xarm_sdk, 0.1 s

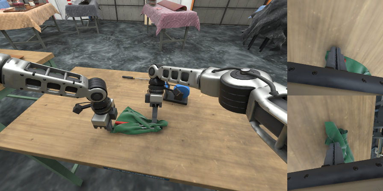R 446 -29 874, -53 2 -85, -85 4 53, 2. L 406 163 864, 0 0 -100, 100 -4 0, 2. Base. Camera 123 4 1316, 73 3 -68, 5 -100 0
right.set_servo_cartesian([446.3, -28.7, 874.1, 148.3, -0.1, -92.6])
right.set_gripper_position(13)
left.set_servo_cartesian([405.6, 163.1, 864.0, -180.0, 0.3, 87.5])
left.set_gripper_position(13)
base.move(0.0, 0.0, 0.0)

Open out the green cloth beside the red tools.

right.set_gripper_position(0)
left.set_servo_cartesian([404.7, 160.1, 878.0, -179.9, 0.2, 87.6])
left.set_gripper_position(21)
base.move(-0.1, 0.1, 0.0)
